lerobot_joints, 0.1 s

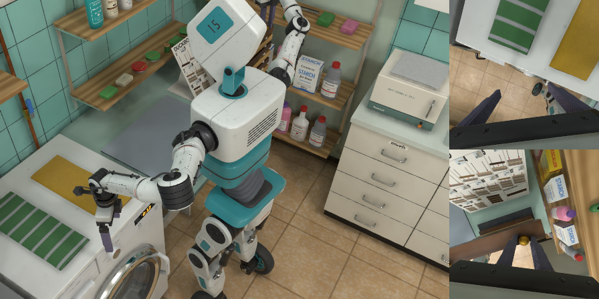R joints 126 71 -102 48 -96 114 -7, 390 -662 1138, 0 0 -100, -31 -95 0, 35. L joints 55 136 -78 130 101 -64 35, 149 517 946, 0 0 -100, 64 -76 -1, 128. Torso joints 386. Base. Camera -671 1008 2254, 43 -57 -71, -77 -64 5
{"right_j1.pos": 125.9, "right_j2.pos": 70.8, "right_j3.pos": -102.1, "right_j4.pos": 48.5, "right_j5.pos": -96.5, "right_j6.pos": 114.1, "right_j7.pos": -6.8, "right_grip.pos": 27, "left_j1.pos": 54.9, "left_j2.pos": 135.7, "left_j3.pos": -78.1, "left_j4.pos": 130.2, "left_j5.pos": 100.6, "left_j6.pos": -64.3, "left_j7.pos": 34.9, "left_grip.pos": 100, "t1.pos": 385.6, "forward.pos": 0.0, "left.pos": 0.0, "turn_left.pos": 0.0}

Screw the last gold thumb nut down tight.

{"right_j1.pos": 125.5, "right_j2.pos": 70.9, "right_j3.pos": -101.3, "right_j4.pos": 48.7, "right_j5.pos": -96.9, "right_j6.pos": 114.3, "right_j7.pos": -34.2, "right_grip.pos": 27, "left_j1.pos": 54.9, "left_j2.pos": 135.7, "left_j3.pos": -78.1, "left_j4.pos": 130.2, "left_j5.pos": 100.6, "left_j6.pos": -64.4, "left_j7.pos": 34.9, "left_grip.pos": 100, "t1.pos": 385.5, "forward.pos": -0.1, "left.pos": 0.0, "turn_left.pos": 0.0}
